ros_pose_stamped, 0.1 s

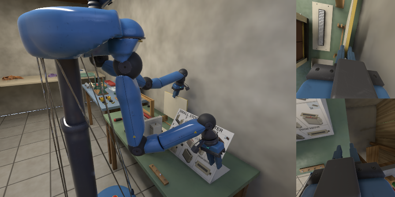R 407 -439 188, 25 -17 -95, 3 -98 19, 27. L 703 207 291, 0 34 -94, 100 0 0, 12. Base. Camera -167 -781 708, 49 81 -32, 86 -52 0
right_pose: {position: {x: 0.4067, y: -0.4395, z: 0.1879}, orientation: {x: 0.988, y: 0.028, z: 0.122, w: 0.091}}
right_gripper: {position: 0.0267}
left_pose: {position: {x: 0.7026, y: 0.2073, z: 0.2910}, orientation: {x: -0.698, y: -0.695, z: -0.122, w: 0.123}}
left_gripper: {position: 0.0117}
base: {forward: 0.0000, left: 0.0000, turn_left: 0.000}

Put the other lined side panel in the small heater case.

right_pose: {position: {x: 0.4063, y: -0.4398, z: 0.1879}, orientation: {x: 0.988, y: 0.028, z: 0.123, w: 0.091}}
left_pose: {position: {x: 0.7021, y: 0.2070, z: 0.2937}, orientation: {x: -0.698, y: -0.695, z: -0.123, w: 0.123}}
left_gripper: {position: 0.0004}
